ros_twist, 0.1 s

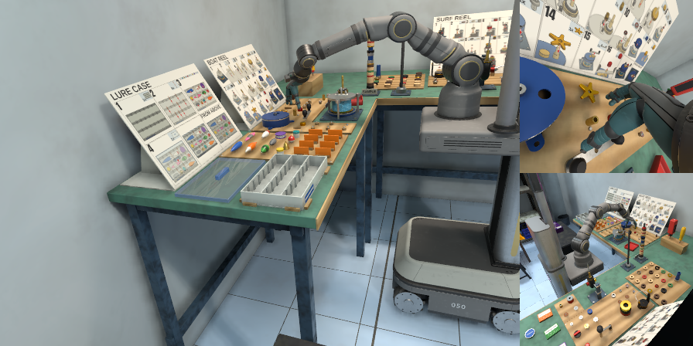R 639 86 854, 0 0 -100, 70 -71 0, 81, tips 14 -9 104, 18 87 105, 4 82 106. Base. Camera 167 1428 1223, 40 -82 -42, -91 -39 -11

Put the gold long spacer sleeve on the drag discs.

twist: {linear: {x: 0.000, y: 0.000, z: 0.000}, angular: {x: 0.00, y: 0.00, z: 0.00}}
gripper: {position: 0.081}
thumb: {thumb_x: 0.000, thumb_y: 0.000, thumb_z: 0.000}
index: {index_x: 0.000, index_y: 0.000, index_z: 0.000}
middle: {middle_x: 0.000, middle_y: 0.000, middle_z: 0.000}
cmd_vel: {linear: {x: 0.000, y: 0.000}, angular: {z: 0.00}}
